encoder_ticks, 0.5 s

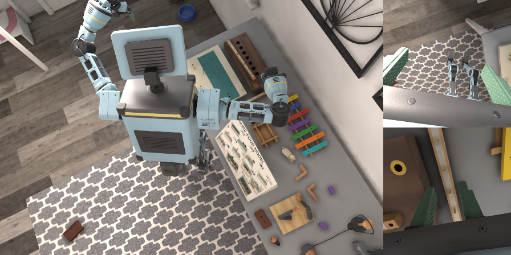R joints 99 99 -103 111 -98 67 72, 300 -551 63, 0 0 -100, -85 -52 0, 34. L joints 127 39 -78 75 97 -115 39, 544 286 408, 0 0 -100, 0 -100 0, 110. Torso joints 459. Base. Camera -532 -401 1926, 29 15 -95, 9 -99 -12
3170,3177,876,3312,938,2809,2864,34,3489,2489,1162,2899,3156,742,2492,110,459,0,0,2048

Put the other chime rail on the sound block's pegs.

3124,3152,834,3321,896,2730,2913,34,3489,2489,1162,2899,3156,742,2492,110,459,0,0,2048
